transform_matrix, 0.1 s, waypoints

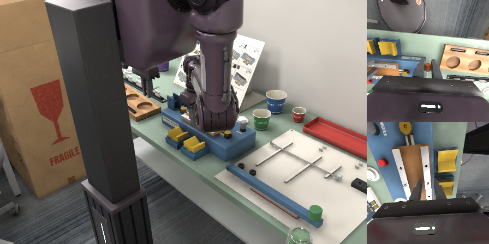R 302 89 88, 0 0 -100, -100 5 0, 31. L 249 295 146, 0 0 -100, 5 100 0, 17. Base. Camera -478 -742 779, 56 65 -52, 73 -68 -6
right matrix: -0.051 -0.999 0.002 0.302 -0.999 0.051 -0.002 0.089 0.002 -0.002 -1.000 0.088; gripper: 0.031
left matrix: -0.999 0.054 -0.004 0.249 0.054 0.999 -0.004 0.295 0.003 -0.004 -1.000 0.146; gripper: 0.017
base: 0.000 0.000 0.000

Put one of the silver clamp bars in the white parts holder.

right matrix: -0.034 -0.999 0.001 0.302 -0.999 0.034 -0.001 0.088 0.001 -0.001 -1.000 0.081; gripper: 0.026
left matrix: -0.999 0.044 0.002 0.249 0.044 0.999 0.000 0.296 -0.002 0.000 -1.000 0.145; gripper: 0.000
